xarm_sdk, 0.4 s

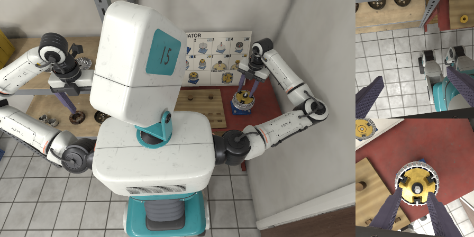R 435 -416 145, 0 0 -100, -65 -76 0, 51. L 231 240 331, 0 0 -100, 0 -100 0, 128. Base. Camera -215 -67 912, 55 0 -83, -4 -100 -2
right.set_servo_cartesian([435.0, -415.9, 145.0, 179.8, 0.0, -40.4])
right.set_gripper_position(335)
left.set_servo_cartesian([231.1, 240.2, 331.4, -180.0, 0.0, 0.0])
left.set_gripper_position(850)
base.move(0.0, 0.0, 0.0)

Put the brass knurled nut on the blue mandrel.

right.set_servo_cartesian([418.8, -323.5, 155.0, 179.9, -0.2, -31.8])
left.set_servo_cartesian([231.1, 240.4, 331.3, -180.0, 0.0, 0.0])
base.move(0.0, 0.1, 0.0)
